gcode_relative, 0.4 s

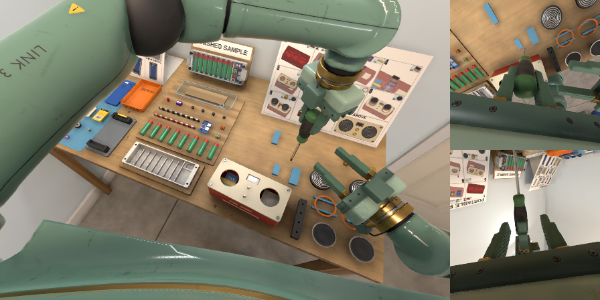R 365 -173 235, 74 67 -8, -67 72 -16, 50. L 438 -123 265, -2 0 -100, -80 -60 1, 28. Base. Camera 109 11 638, 52 9 -85, 17 -99 0

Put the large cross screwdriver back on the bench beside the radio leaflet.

T1 G91 G1 X36.4 Y21.7 Z4.2 A5.7 B6.1 C-4.2 S50.5
T2 G91 G1 X1.3 Y-0.7 Z0.3 A0.0 B0.2 C0.6 S19.4
